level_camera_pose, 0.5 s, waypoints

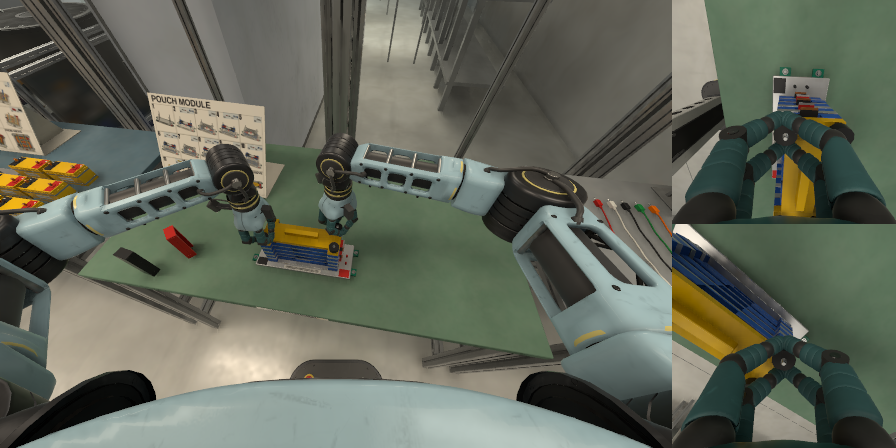R 5 486 336, 0 100 -1, 85 0 53, 0, tips 18 -5 130, 19 4 130, -19 5 131, -19 -4 131. L -185 486 305, 0 100 0, 12 0 99, 0, tips 19 3 129, 19 -6 131, -19 -3 131, -19 6 131. Base. Head 0 54. Camera 622, 0 81 58, 100 0 0
R501621334500600499585500553000t500500500i500500500m500500500r500500500 L454621326500600500512500599000t500500500i500500500m500500500r500500500 B500500500 E500500

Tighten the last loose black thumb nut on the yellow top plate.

R501621334500600499571500430000t500510495i500485492m500483490r500515492 L454621326500600500600500510000t500492496i500517491m500515492r500483491
